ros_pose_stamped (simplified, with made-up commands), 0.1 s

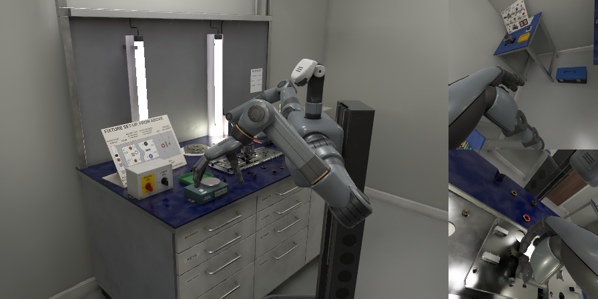R 274 -575 37, 5 -1 -100, -56 83 -4, 0, tips 17 34 108, 25 54 109, 6 45 63, -14 43 57. L 405 451 326, 0 0 -100, -100 0 0, 96, tips 17 13 122, 29 -106 123, 6 -107 125, -18 -107 121. Base. Camera 380 1399 733, 1 -95 -32, -100 -1 0
right_pose: {position: {x: 0.2740, y: -0.5751, z: 0.0368}, orientation: {x: -0.291, y: 0.956, z: -0.014, w: 0.023}}
right_gripper: {position: 0.0000}
right_thumb: {thumb_x: 0.0169, thumb_y: 0.0345, thumb_z: 0.1081}
right_index: {index_x: 0.0246, index_y: 0.0543, index_z: 0.1094}
right_middle: {middle_x: 0.0056, middle_y: 0.0450, middle_z: 0.0635}
right_ring: {ring_x: -0.0135, ring_y: 0.0425, ring_z: 0.0571}
left_pose: {position: {x: 0.4049, y: 0.4512, z: 0.3265}, orientation: {x: -0.707, y: 0.707, z: 0.000, w: 0.000}}
left_gripper: {position: 0.0960}
left_thumb: {thumb_x: 0.0169, thumb_y: 0.0127, thumb_z: 0.1219}
left_index: {index_x: 0.0291, index_y: -0.1060, index_z: 0.1235}
left_middle: {middle_x: 0.0056, middle_y: -0.1069, middle_z: 0.1246}
left_ring: {ring_x: -0.0180, ring_y: -0.1070, ring_z: 0.1210}
base: {forward: 0.0000, left: 0.0000, turn_left: 0.000}

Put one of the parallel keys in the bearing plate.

right_pose: {position: {x: 0.2737, y: -0.5748, z: 0.0367}, orientation: {x: -0.291, y: 0.957, z: 0.002, w: 0.014}}
right_gripper: {position: 0.0001}
right_thumb: {thumb_x: 0.0197, thumb_y: 0.0435, thumb_z: 0.1040}
right_index: {index_x: 0.0236, index_y: 0.0466, index_z: 0.1050}
right_middle: {middle_x: 0.0056, middle_y: 0.0451, middle_z: 0.0635}
right_ring: {ring_x: -0.0134, ring_y: 0.0425, ring_z: 0.0570}
left_pose: {position: {x: 0.4050, y: 0.4514, z: 0.3264}, orientation: {x: -0.707, y: 0.707, z: 0.000, w: 0.000}}
base: {forward: -0.0001, left: 0.0000, turn_left: 0.000}
